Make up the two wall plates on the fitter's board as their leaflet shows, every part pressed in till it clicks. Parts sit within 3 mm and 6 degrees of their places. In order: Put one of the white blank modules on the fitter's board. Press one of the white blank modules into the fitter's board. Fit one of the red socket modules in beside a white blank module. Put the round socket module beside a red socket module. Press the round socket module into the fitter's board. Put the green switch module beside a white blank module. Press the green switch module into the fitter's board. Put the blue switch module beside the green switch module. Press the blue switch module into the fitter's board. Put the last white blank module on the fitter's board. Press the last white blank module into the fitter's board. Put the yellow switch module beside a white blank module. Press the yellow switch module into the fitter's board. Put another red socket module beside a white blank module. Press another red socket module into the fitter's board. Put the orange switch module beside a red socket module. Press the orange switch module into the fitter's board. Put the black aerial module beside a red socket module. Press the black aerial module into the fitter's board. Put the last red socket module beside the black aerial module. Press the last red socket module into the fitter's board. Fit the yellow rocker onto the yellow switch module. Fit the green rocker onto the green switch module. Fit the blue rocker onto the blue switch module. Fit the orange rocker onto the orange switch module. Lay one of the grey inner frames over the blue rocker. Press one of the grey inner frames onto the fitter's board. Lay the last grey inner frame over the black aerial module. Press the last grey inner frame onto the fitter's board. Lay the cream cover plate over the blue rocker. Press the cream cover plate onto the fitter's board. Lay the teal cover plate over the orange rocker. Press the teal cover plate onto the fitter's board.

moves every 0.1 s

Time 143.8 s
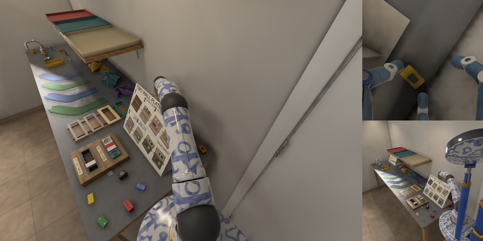C545 R470674444493596526572486568076t500458647i548528647m464521647e494589352 E461545

hold
R500506500
R500512501
R500512501
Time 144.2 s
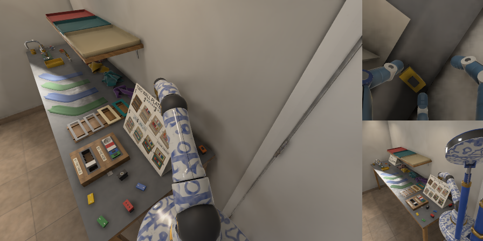C545 R470677445493596526572486568076t500458647i548528647m464521647e494590353 E461545

R500508500
hold
R500501500
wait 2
Rt500506500m504498500
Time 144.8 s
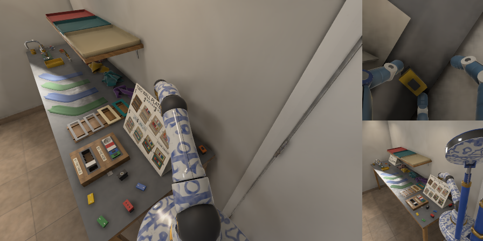C545 R470678445493596526572486568076t500458647i548528647m464521647e494591353 E461545

hold
Rt500506500m504498500
Rt500506500m504498500
Rt500506500m504498500
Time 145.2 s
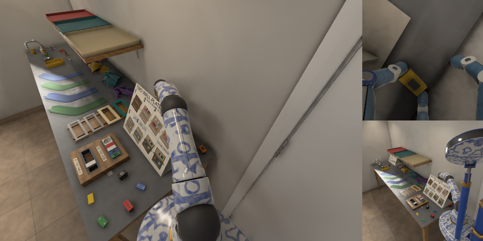C545 R470678445493596526572486568068t500466647i548528647m469518647e494591353 E461545

Rt500504500m504498500
Rt500503500m503497500
Rt500504499m503496500
Rt500505499m503495500
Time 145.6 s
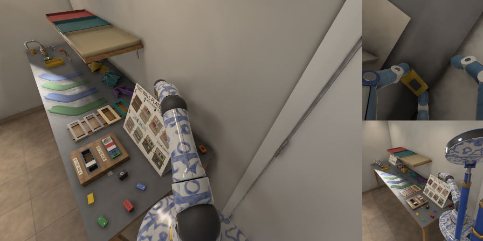C545 R470678445493596526572486568065t500469647i548528647m471518647e494591353 E461545

Rt500506498m503494499
Rt500506498m504493498
hold
R500499500
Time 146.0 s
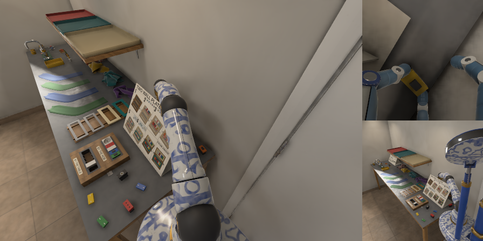C545 R470678445493596526572486568064t500470647i548528647m470518647e494591353 E461545

R500493500
R500487500
R500485499
R500487499
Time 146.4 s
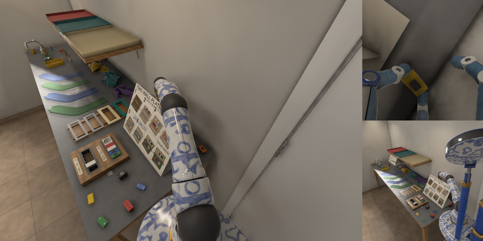C545 R470675445493596527572486568064t500470646i548528647m469517647e494589353 E461545

R500492500
hold
hold
hold
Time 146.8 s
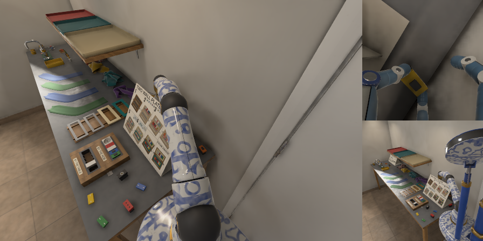C545 R470672445493596527572486568064t500470646i548528647m469517647e494588352 E461545

R493498505503499503500
R485497512506499507500
R479495517509498510500
R474493521511497512500
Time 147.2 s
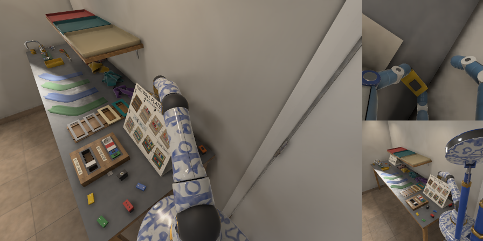C545 R463670450482592536572488568064t500470646i548528647m469517647e495589353 E461545

R471491523512497513500
R471489524512497514500
R472485524513497514500
R473481524514498514500
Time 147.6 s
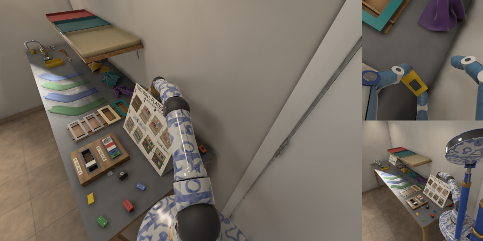C545 R449665461463579550571490569064t500470646i548528647m469517647e496594355 E461545

R475475523514498513500
R478467522513497513500
R482459517512497511500
R487453511510497509500
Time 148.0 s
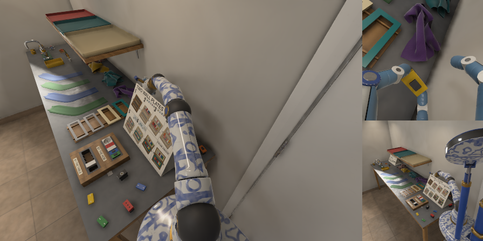C545 R440649470449562560571489570064t500470646i548528647m469517647e497598356 E461545

R492449504508497506500
R496448497505498504500
R497449489501498501500e507471491
R498450482498498498500
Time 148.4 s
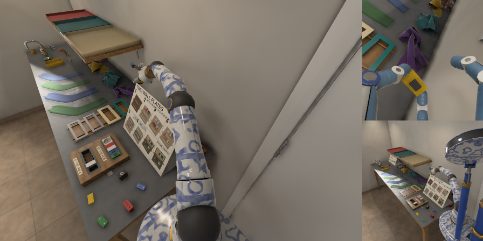C545 R438627467445557562569488572064t500470646i548528647m469517647e500588353 E461545

R498455474494498495500
R496460467492497493500
R494467462489497491500
R492475457487497489500
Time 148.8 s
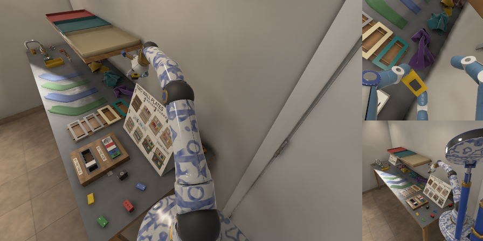C545 R436611452450570552565490576064t500470646i549528647m469517647e498573345 E461545

R489484455486497488500
R488492454485497488500
R486499454484497488500
R486505455485497488500
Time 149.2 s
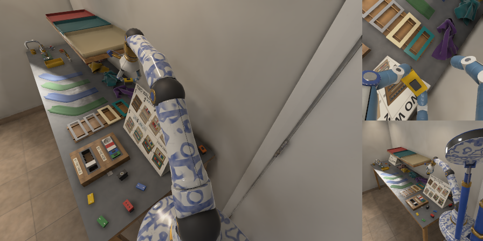C545 R431608432462586533560496580064t500470646i549528647m469517647e491567339 E461545

R485511455485496488500
R485514455485496487500
R485518455486497487500
R485522455486497487500
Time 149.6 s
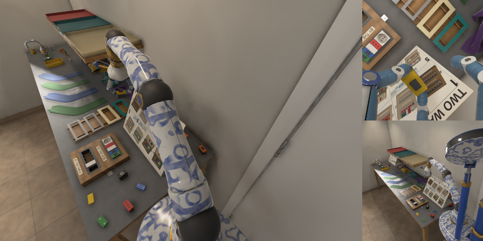C545 R425615412478597513556501583064t500470646i549528647m469517647e483567336 E461545

R485524456487496487500
R484526457489496488500
R483527458491496490500
R482528459493496492500
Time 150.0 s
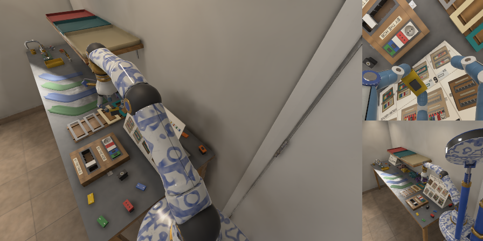C545 R418626393493600498551505586064t500470646i549528647m469517647e475567332 E461545

R479529461496497494500
R477529462498497496500e492495489
R477529463500497499500
R477530464502497500500
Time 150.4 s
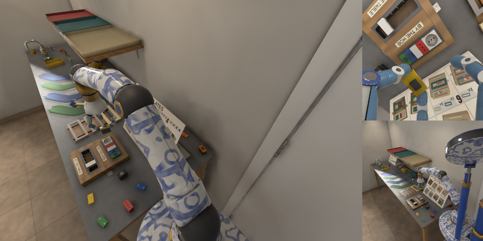C545 R408640376498600497547504588064t500470646i549528647m469517647e471565327 E461545

R478529464505497502500
R478530463507498503500
R480530462509498505500
R482530463511498506500
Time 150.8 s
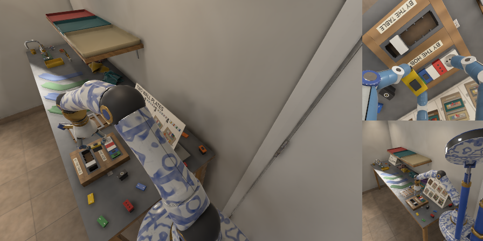C545 R399653360493599509544495590064t500470646i549528647m469517647e468559318 E461545

R485529464513498506500
R487527467513497507500
R490521473511498506500
R494514482508499504500
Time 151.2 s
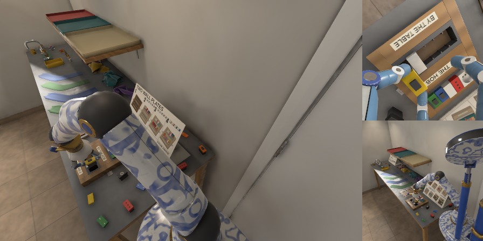C545 R394664348484596525542484589064t500470646i549528647m469517647e464555306 E461545

R497507491505499502500
R499502497
hold
hold
hold
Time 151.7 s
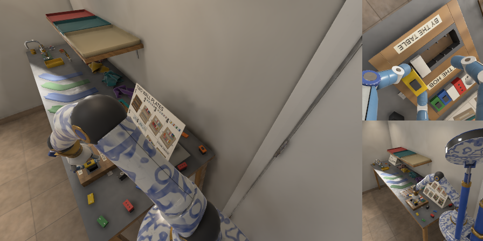C545 R393665346483595528542481589064t500470646i549528647m469517647e462555303 E461545

R500501501500499500500
R500503501500498499500
R500505501
R500507500499499499500
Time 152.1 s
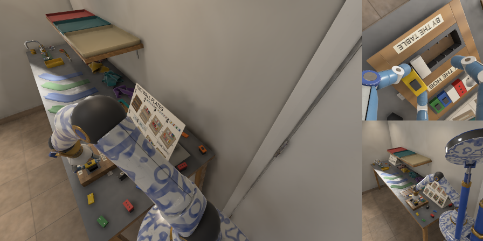C545 R393667347484595527540481590064t500470646i549528647m469517647e462556304 E461545

R500508500
R500508500
R500508500
R500509500
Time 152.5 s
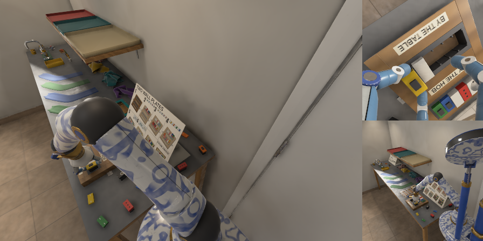C545 R393671347484595527540482590064t500470646i549528647m469517647e460557305 E461545

R500510500
R500510500
R501507500
hold
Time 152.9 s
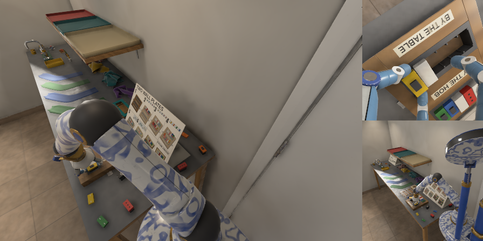C545 R393674346484595526540482590064t500471646i549528647m470517647e458559305 E461545

hold
hold
Rt500494500m496502500
hold
Rt500494500m495503500
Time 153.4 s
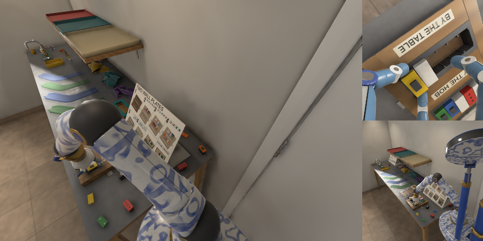C545 R393674346484595526540482590068t500467646i549528647m467519647e458559305 E461545

Rt500493500m495503500
Rt500492501m494503501
Rt500491501m494503501
Rt500490502m496502501
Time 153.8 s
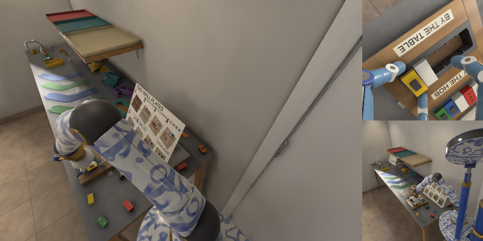C545 R393674347484595526540482590075t500461646i549528647m463521647e458559305 E461545

Rm498501500
Rt500494501m500499500
Rt500497501m503498500
Rt500499501
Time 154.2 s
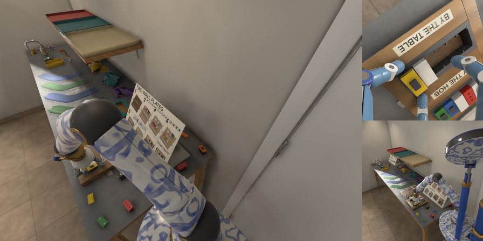C545 R393673347484595526540482590076t500460647i549528647m463521648e458559305 E461545

Rt500501501
R500501500t500503500
R500494500500499499500t500503500
R501486500499497498500t500503499
